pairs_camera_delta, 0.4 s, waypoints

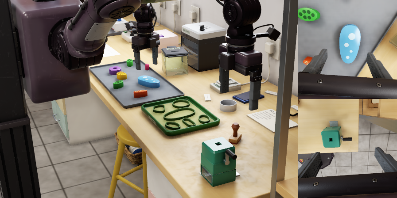R 216 -7 1140, 4 92 39, 42 34 -84, 110. L -9 -141 1908, 4 92 39, 74 -29 60, 80. Base. Camera 713, -4 -92 -39

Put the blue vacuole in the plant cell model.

R: position x=+0 y=+0 z=+0 rotation rx=+0.0 ry=+0.0 rz=-0.1 | L: position x=+1 y=+57 z=+35 rotation rx=+0.7 ry=-1.0 rz=-0.1 | base forward=+0 left=+0 turn_left=+0.0
